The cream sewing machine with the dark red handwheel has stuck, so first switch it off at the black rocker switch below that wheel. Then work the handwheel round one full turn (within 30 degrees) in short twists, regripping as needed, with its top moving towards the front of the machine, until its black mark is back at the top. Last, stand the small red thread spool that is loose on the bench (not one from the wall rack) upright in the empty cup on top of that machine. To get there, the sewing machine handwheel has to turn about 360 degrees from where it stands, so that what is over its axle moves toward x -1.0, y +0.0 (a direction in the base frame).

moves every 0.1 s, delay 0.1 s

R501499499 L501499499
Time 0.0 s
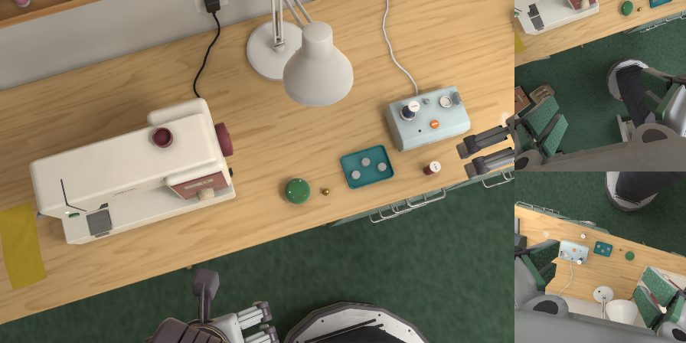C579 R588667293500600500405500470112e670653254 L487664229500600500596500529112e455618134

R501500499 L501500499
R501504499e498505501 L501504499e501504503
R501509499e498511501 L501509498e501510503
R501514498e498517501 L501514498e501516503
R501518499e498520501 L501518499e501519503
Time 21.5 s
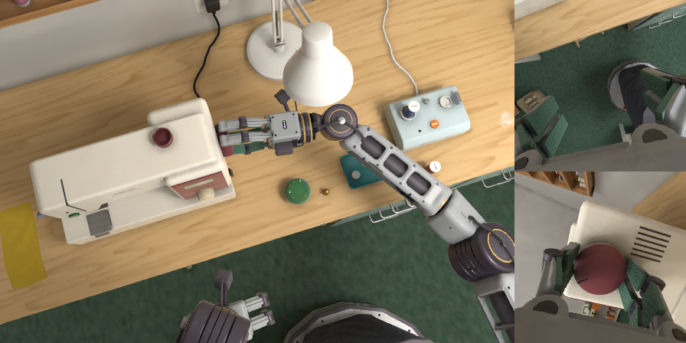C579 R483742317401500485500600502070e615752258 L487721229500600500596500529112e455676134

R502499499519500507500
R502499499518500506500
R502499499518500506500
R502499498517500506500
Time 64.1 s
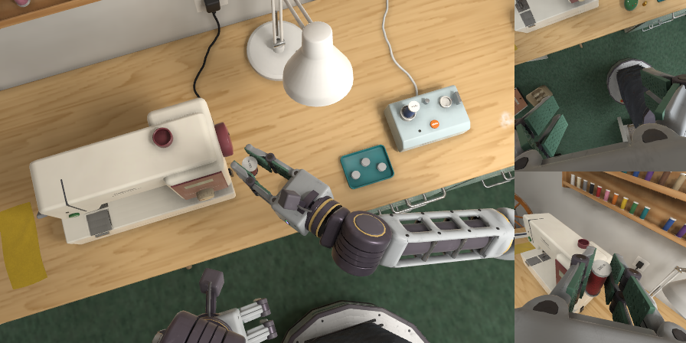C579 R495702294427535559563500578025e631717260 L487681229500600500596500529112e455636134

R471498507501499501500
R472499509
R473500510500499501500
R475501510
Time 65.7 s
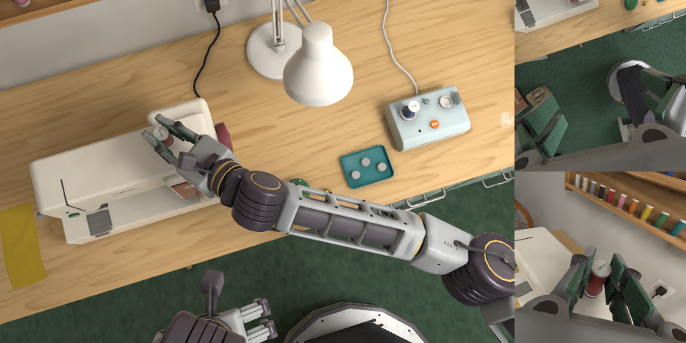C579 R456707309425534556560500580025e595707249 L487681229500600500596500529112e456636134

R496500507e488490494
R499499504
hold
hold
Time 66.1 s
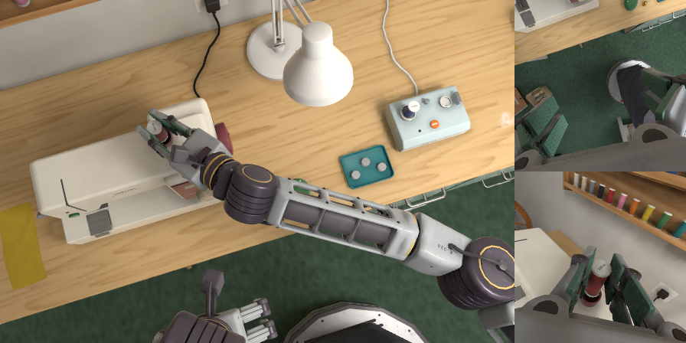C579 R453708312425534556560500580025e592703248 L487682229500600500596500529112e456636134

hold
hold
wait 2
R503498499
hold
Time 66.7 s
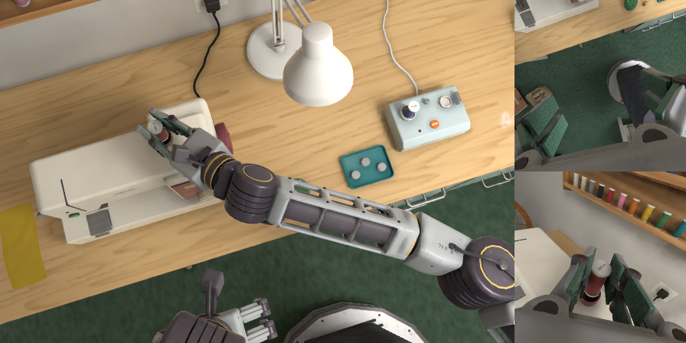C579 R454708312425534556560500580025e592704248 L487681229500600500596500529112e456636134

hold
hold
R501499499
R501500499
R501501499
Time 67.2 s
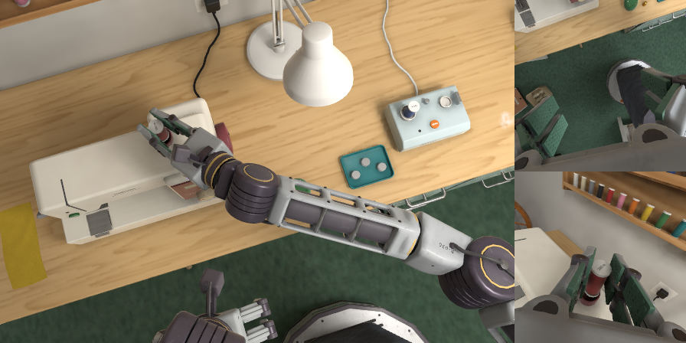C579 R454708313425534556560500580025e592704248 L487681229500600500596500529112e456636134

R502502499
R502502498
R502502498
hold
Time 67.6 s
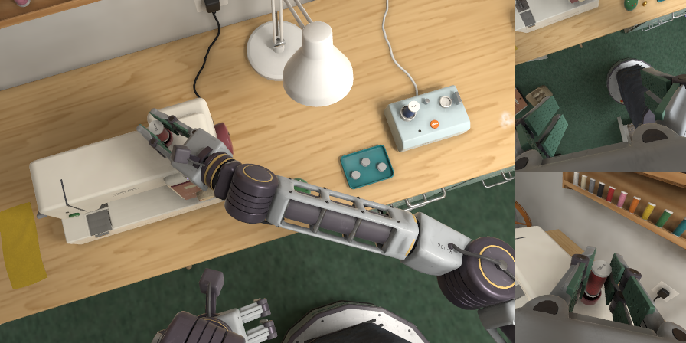C579 R454710313425534556560500580025e592704248 L487681229500600500596500529112e456636134

hold
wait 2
R501499499
R501500499
R502500499
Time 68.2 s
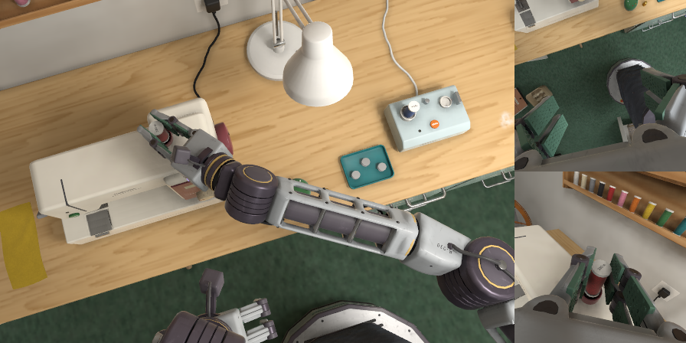C579 R453710312425534556560500580025e592705248 L487681229500600500596500529112e456636134

R502500499
R502500499
R502500499
R502500499
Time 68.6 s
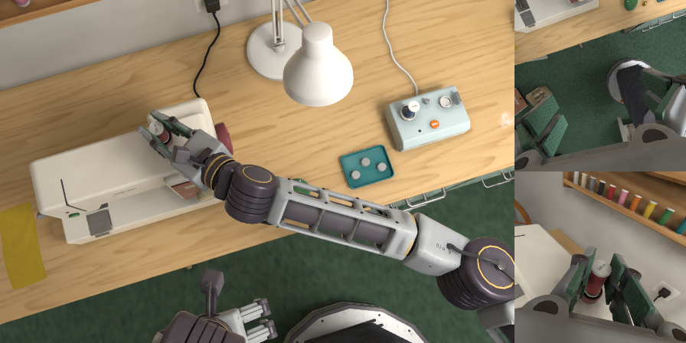C579 R453711313425534556560500580025e592705248 L487681229500600500596500529112e456636134

hold
R501500499
R501500499
R502500499
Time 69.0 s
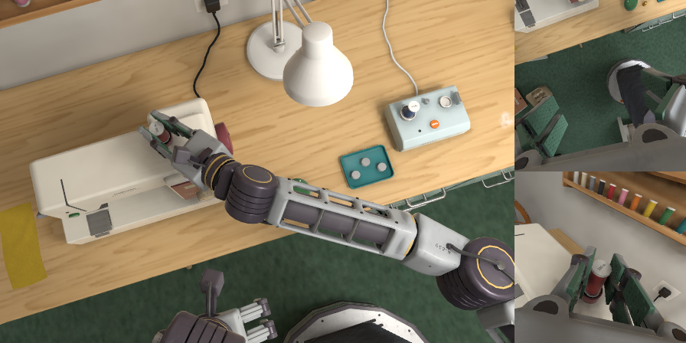C579 R453712313425534556560500580025e592705248 L487681229500600500596500529112e456636134

R502500498
R502500498
R501500498
hold
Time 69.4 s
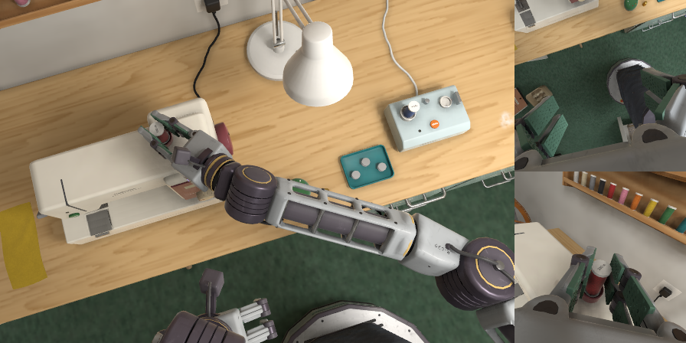C579 R453713313425534556560500580025e592706248 L487681229500600500596500529112e456636134

R502499498
R502499498
R502500499
R502500499
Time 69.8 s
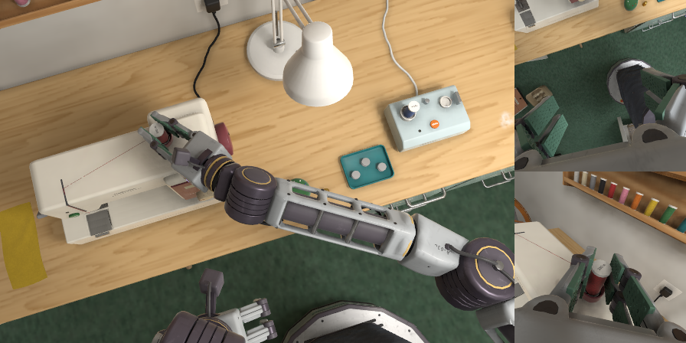C579 R453713312425534556560500580025e592706248 L487681229500600500596500529112e456636134

hold
R502499498
hold
R503500498
R502498499
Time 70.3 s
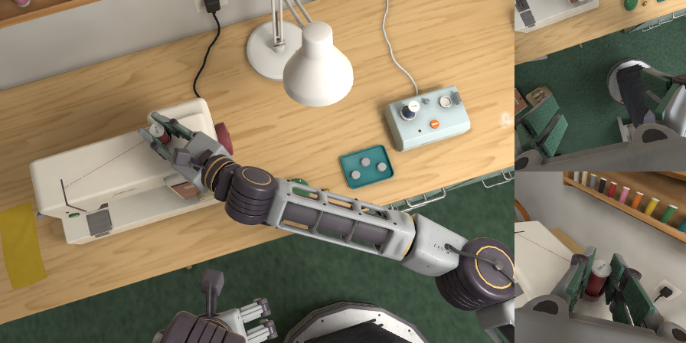C579 R453714312425534556560500580025e592706248 L487681229500600500596500529112e456636134

R502498499
hold
hold
hold
hold
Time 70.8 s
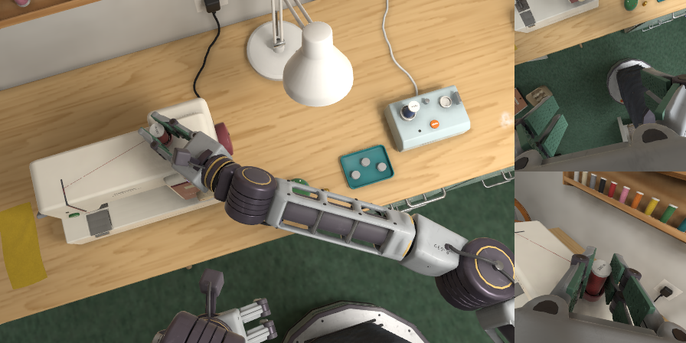C579 R453714312425534556560500580025e592706248 L487681229500600500596500529112e456636134

R502498498500500500536
hold
hold
hold
hold
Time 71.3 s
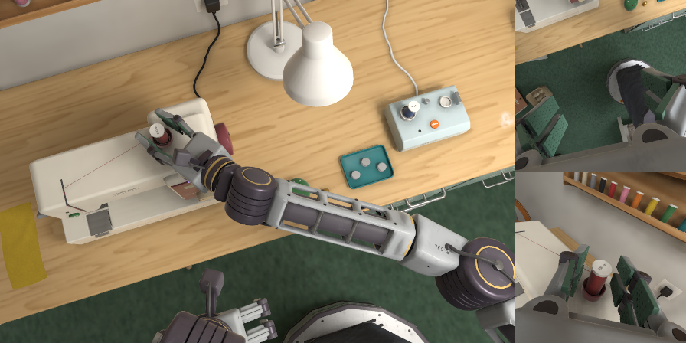C579 R453714312425534556560500580055e592706248 L487681229500600500596500529112e456636134

hold
R503497499
R505496497
R507494495
R509493493
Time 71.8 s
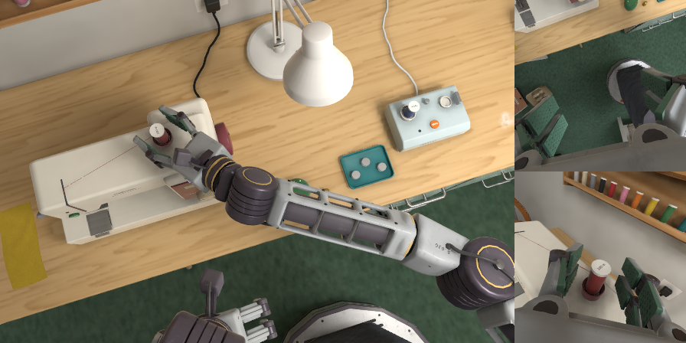C579 R454713312425534556560500580061e593706248 L487681229500600500596500529112e456636134

R510491492
R512490492
R513489490500500500508
R515490490
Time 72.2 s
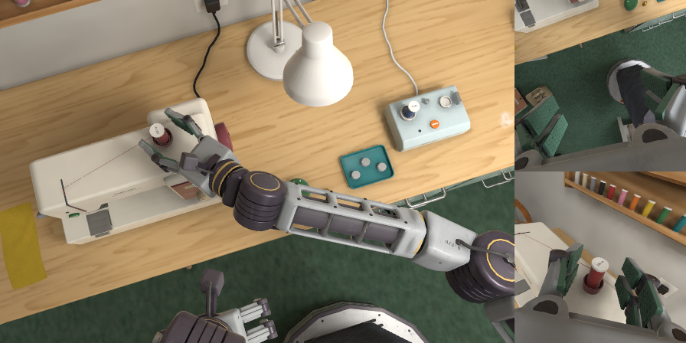C579 R457710309425534556560500580061e597707251 L487681229500600500596500529112e456636134

R517490488500499500517
R518490487
R519490486500500500508
R519490486
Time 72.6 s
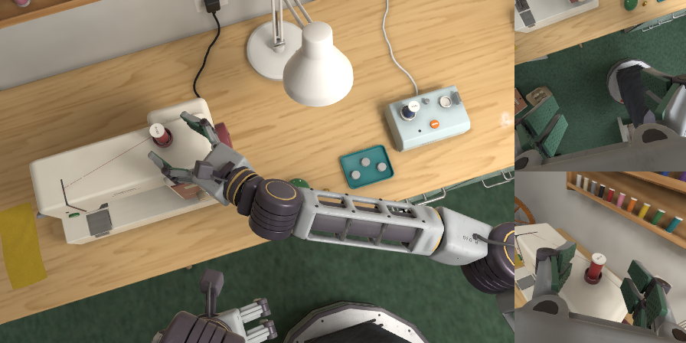C579 R464707305424534556559500581078e605708255 L487681229500600500596500529112e456636134

R520489487500500500510
R521489487
R522490488499500500510
R521491488
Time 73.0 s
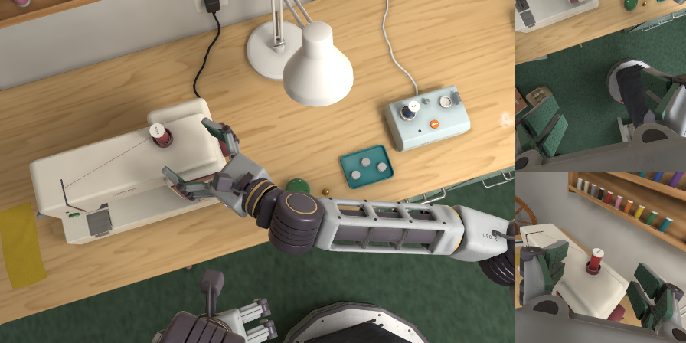C579 R472703300424534556559500580095e613709258 L487681229501600500596500529112e456636134

R520493488500500500510
R518495488
R518495489
R516495490
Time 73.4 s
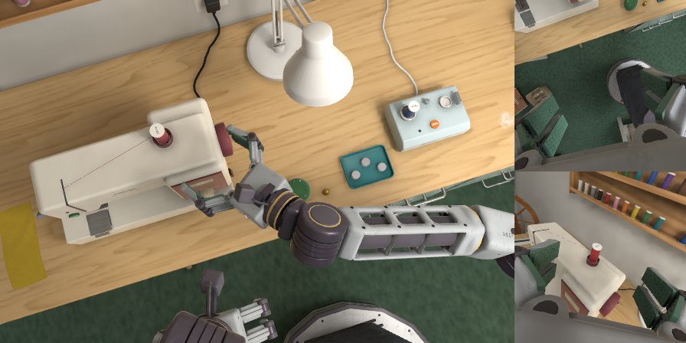C579 R480701295424534556560500580112e620710260 L487681229500600500596500529112e456636134

R515496491
R513496493
R510496495
R506497497
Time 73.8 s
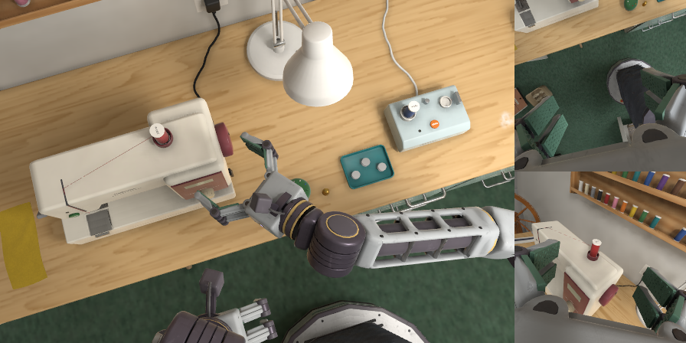C579 R486699292424534556560500580112e625711261 L487681229500600500596500529112e456636134

hold
hold
hold
hold
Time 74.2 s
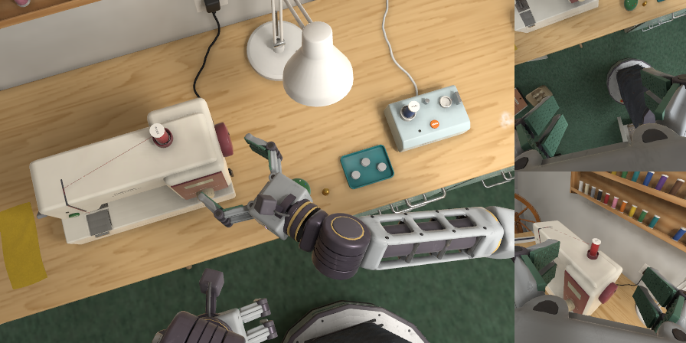C579 R487699291424534556560500580112e626711261 L487681229500600500596500529112e456636134

hold
hold
hold
hold
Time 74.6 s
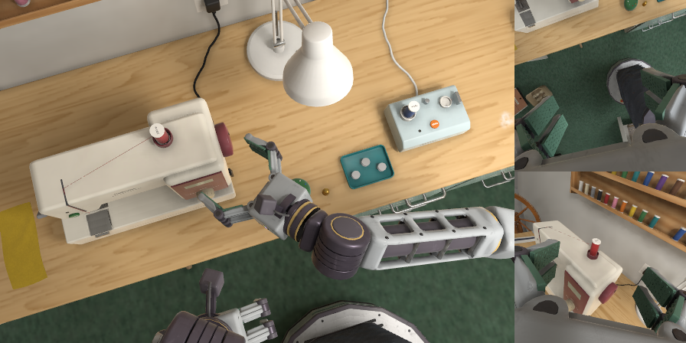C579 R487699291424534556560500580112e626711261 L487681229500600500596500529112e456636134

hold
hold
hold
hold
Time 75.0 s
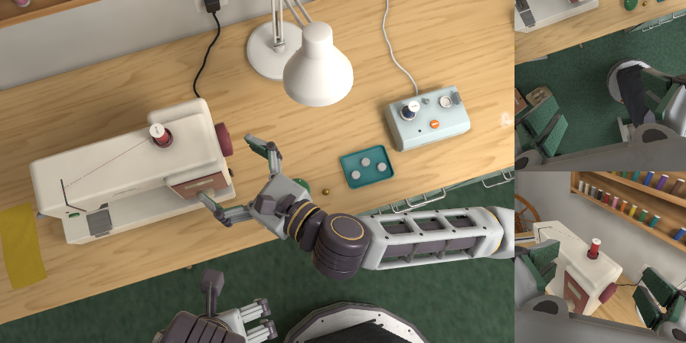C579 R487699291424534556560500580112e626711261 L487681229500600500596500529112e456636134

done
